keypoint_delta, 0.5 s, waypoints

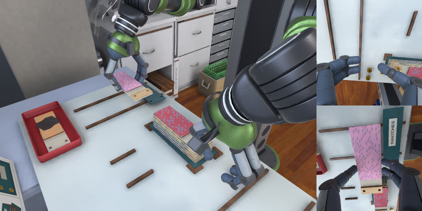R -99 334 567, 1 100 0, 80 -1 59, 53, tips 0 -35 145, 12 35 146, -12 35 146. L 101 342 259, 0 100 0, -59 0 81, 34, tips 0 26 129, 12 -25 131, -12 -25 131. Base. Camera 446, -2 60 80, 100 3 0

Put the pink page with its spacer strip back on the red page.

R615500386513500508489499490t500506499i500494499m500494499 L500500500498500503503500496t500501500i500500500m500500500 B500500500
